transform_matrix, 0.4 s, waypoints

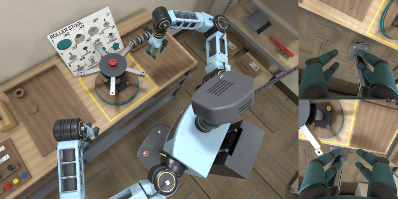R 404 -271 1126, 0 -1 -100, -12 -99 1, 36, tips 19 -26 131, 19 26 131, -19 26 131, -19 -26 131. L 403 271 1125, 0 0 -100, 6 -100 0, 45, tips 18 30 131, 19 -31 131, -19 -31 131, -19 31 131. Base. Camera 190 243 1861, 12 -34 -93, -84 -54 9
right matrix: 0.993 -0.117 -0.002 0.404 -0.117 -0.993 -0.007 -0.271 -0.002 0.007 -1.000 1.126; gripper: 0.036; thumb: 0.019 -0.026 0.131; index: 0.019 0.026 0.131; middle: -0.019 0.026 0.131; ring: -0.019 -0.026 0.131
left matrix: 0.998 0.065 0.001 0.403 0.065 -0.998 0.002 0.271 0.002 -0.002 -1.000 1.125; gripper: 0.045; thumb: 0.018 0.030 0.131; index: 0.019 -0.031 0.131; middle: -0.019 -0.031 0.131; ring: -0.019 0.031 0.131
base: 0.000 0.000 0.000

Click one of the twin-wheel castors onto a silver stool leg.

right matrix: 0.993 -0.117 -0.001 0.404 -0.117 -0.993 -0.008 -0.271 0.000 0.008 -1.000 1.126; index: 0.019 0.027 0.131
left matrix: 0.998 0.065 0.002 0.403 0.065 -0.998 0.002 0.272 0.002 -0.002 -1.000 1.125; thumb: 0.019 0.030 0.131; middle: -0.019 -0.030 0.131
base: 0.011 -0.045 0.149
